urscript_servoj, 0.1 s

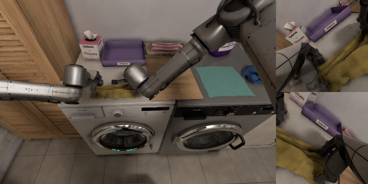R joints 102 27 -122 111 40 -60 132, 624 26 18, 6 0 -100, 100 0 6, 60, tips 12 8 133, 25 84 135, 6 84 136, -11 85 131. L joints 66 65 -92 122 25 -63 97, 623 218 18, 6 0 -100, -100 -1 -6, 60, tips 12 -9 133, 25 -84 135, 6 -85 135, -11 -85 131. Torso joints 702. Base. Head 0 49. Camera 133 2 548, 66 0 -75, 0 -100 0
servoj([1.7775, 0.4767, -2.1331, 1.9388, 0.6901, -1.0407, 2.2964]) # right
rq_move(108) # right
set_thumb([0.012, 0.008, 0.133]) # right
set_index([0.025, 0.084, 0.135]) # right
set_middle([0.006, 0.084, 0.136]) # right
set_ring([-0.011, 0.085, 0.131]) # right
servoj([1.1575, 1.1303, -1.6076, 2.1375, 0.4347, -1.0995, 1.6862]) # left
rq_move(107) # left
set_thumb([0.012, -0.009, 0.133]) # left
set_index([0.025, -0.084, 0.135]) # left
set_middle([0.006, -0.085, 0.135]) # left
set_ring([-0.011, -0.085, 0.131]) # left
set_torso([0.702])
set_base([0.000, 0.000, 0.0000])
set_head([0.0002, 0.8514])

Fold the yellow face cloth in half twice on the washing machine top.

servoj([1.7702, 0.4733, -2.1366, 1.9380, 0.6751, -1.0474, 2.3054]) # right
rq_move(122) # right
set_thumb([0.012, 0.015, 0.133]) # right
set_index([0.025, 0.079, 0.134]) # right
set_middle([0.006, 0.080, 0.135]) # right
set_ring([-0.011, 0.081, 0.131]) # right
servoj([1.1546, 1.1294, -1.6078, 2.1363, 0.4285, -1.0987, 1.6885]) # left
rq_move(122) # left
set_thumb([0.012, -0.017, 0.134]) # left
set_index([0.025, -0.080, 0.135]) # left
set_middle([0.006, -0.082, 0.135]) # left
set_ring([-0.011, -0.081, 0.131]) # left
set_base([0.000, 0.000, 0.0002])
